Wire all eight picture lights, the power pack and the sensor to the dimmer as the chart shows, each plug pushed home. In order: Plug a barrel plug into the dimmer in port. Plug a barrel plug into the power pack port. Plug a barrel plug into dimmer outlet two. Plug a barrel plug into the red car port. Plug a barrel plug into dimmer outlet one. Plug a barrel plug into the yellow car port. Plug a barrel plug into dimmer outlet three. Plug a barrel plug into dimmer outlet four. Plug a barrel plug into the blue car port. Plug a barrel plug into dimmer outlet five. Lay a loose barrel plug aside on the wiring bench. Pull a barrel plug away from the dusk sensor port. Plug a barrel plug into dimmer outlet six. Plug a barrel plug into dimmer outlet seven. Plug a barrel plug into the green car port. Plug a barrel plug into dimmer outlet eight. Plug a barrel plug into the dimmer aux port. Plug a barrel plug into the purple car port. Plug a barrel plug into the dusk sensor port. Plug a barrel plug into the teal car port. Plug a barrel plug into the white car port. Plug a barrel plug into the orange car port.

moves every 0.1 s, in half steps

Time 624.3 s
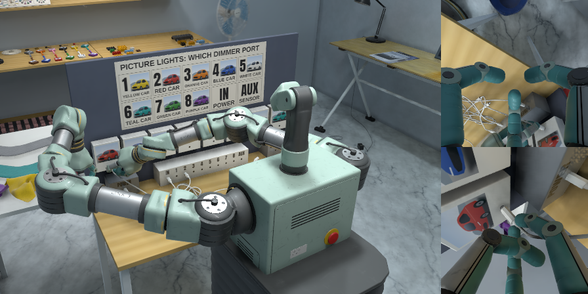C528 R406696584430558541498556417017t500528602i508504647m489506648e516644566 L393686534500600500400500497028t500522632i519489632m481489633e407639466

Ri494497498m507497498
Ri493497497m510496497
Rt500500499i492498496m512495495
Rm515494493
Rt500500499i490500494m516494491
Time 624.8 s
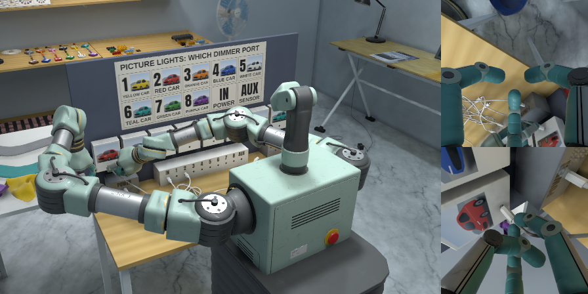C528 R406696584430558541498556417015t500528601i509503647m492504648e516644566 L393686534500600500400500497028t500522632i519489632m481489633e407639466

Ri489501494m516494490
hold
R504498501
hold
hold
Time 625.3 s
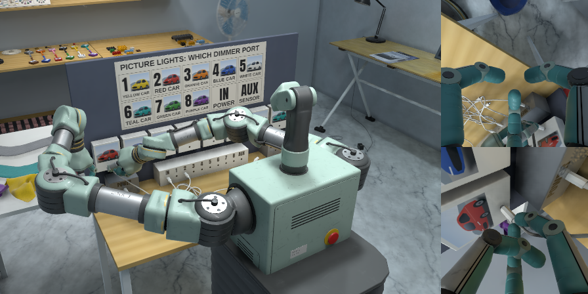C528 R406696584430558541498556417015t500528601i510503647m493503647e516644566 L393686534500600500400500497028t500522632i519489632m481489633e407639466

R503498503
R501498504
R500498508
R500498510
R499498512
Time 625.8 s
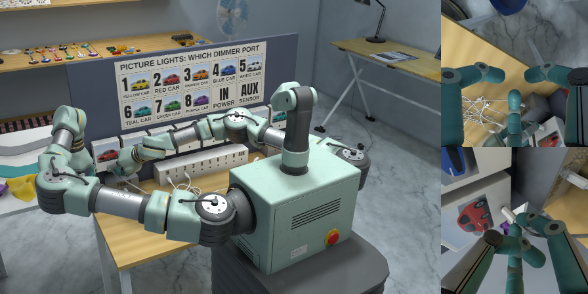C528 R406696585430558541498556417016t500528601i510505647m494505646e516645566 L393686534500600500400500497028t500522632i519489632m481489633e407639466

R499498514
R499498514
R499498514t500500501i496496499m498499501
Ri493493498m497498501
Ri491490497m496496501
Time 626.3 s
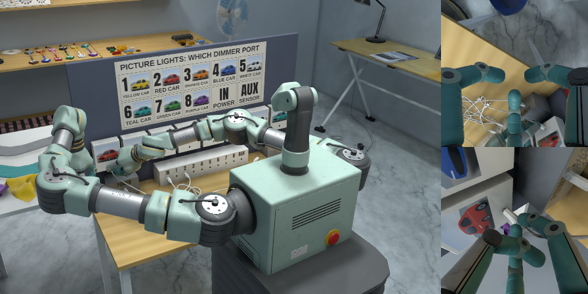C528 R405696586429558540498555417017t500528602i510507648m493507647e515646566 L394686534500600500400500497028t500522632i519489632m481489633e407639466

Ri490489496m496493500
Ri488487494m498491500
Rt500500499i488486491m500490498
hold
hold
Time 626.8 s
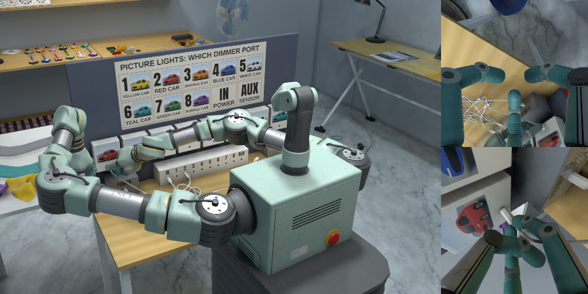C528 R405696585429559540499555417014t500528601i504502646m488500647e515646566 L393686534500600500400500497028t500522632i519489632m481489633e407639466

R500496516502502500500
hold
hold
hold
R502496517
R504496519
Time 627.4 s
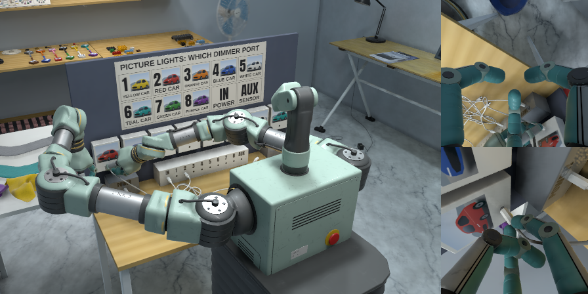C528 R405696585429559540499555417014t500528601i504501646m487500647e515646566 L393686534500600500400500497028t500522632i519489632m481489633e407639466

R506496520
R506498520
R506498520t500500499i505505501m511507498
Ri508507502m517509496
Ri510509502m519507494
